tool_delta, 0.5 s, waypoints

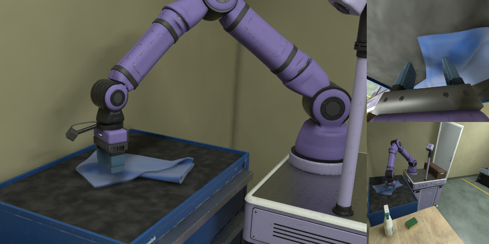R -176 467 1196, 1 100 -1, -57 1 82, 60. Camera 1481, 1 28 96, 100 -4 0

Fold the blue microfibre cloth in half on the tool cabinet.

R501500503500500500500
